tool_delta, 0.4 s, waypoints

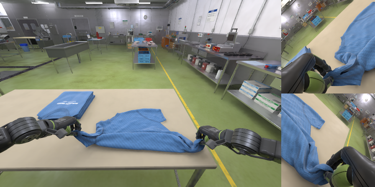R 309 501 337, -2 100 10, -18 -10 98, 0, tips 15 45 122, 20 59 126, 3 57 124, -13 53 122, -28 56 110. L -329 452 354, 2 99 14, -17 14 -98, 0, tips 19 -46 121, 23 -61 126, 5 -58 125, -12 -53 121, -27 -55 109. Base. Head 0 31. Camera 1356, 0 52 85, 100 0 0

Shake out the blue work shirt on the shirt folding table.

R500500500500500500520t500484503i502504500m501506501r500510500l500509500 L500500500t500478489i497519493m500508496r500500500l500500500 B500500500
